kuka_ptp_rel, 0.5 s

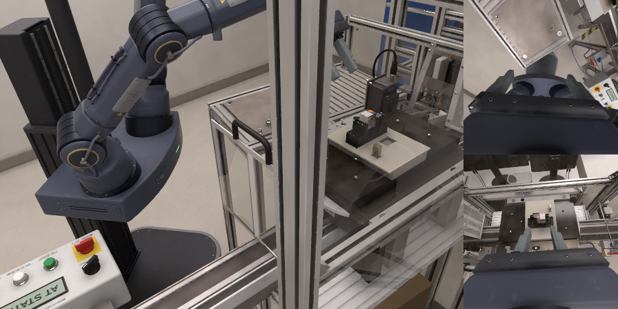R joints -24 50 21 46 -77 91 -101, 657 -95 155, 52 -50 -69, -69 -72 0, 40. L joints -43 21 0 68 -15 105 41, 376 37 209, 0 0 -100, 0 -100 0, 110. Torso joints 474. Camera 620 -883 510, -22 78 -58, 97 21 -9

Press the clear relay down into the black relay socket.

R: PTP_REL {A1 -0.95, A2 -0.44, A3 3.17, A4 1.20, A5 -1.91, A6 3.03, A7 1.72}
L: PTP_REL {A1 0.01, A2 0.01, A3 0.00, A4 -0.05, A5 0.00, A6 0.03, A7 -0.02}
